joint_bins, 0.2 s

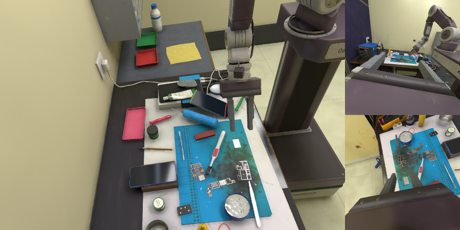R joints 72 44 136 110 34 0, 285 -437 104, 56 -2 -83, -3 -100 0, 42. L joints 26 56 97 63 99 18, 411 103 292, -3 -100 -7, -99 4 -11, 110. Torso joints 680. Camera 744 -611 699, -67 -4 -74, 6 99 -11

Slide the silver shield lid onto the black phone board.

127 127 128 128 128 129 97 128 127 129 128 128 128 255 125
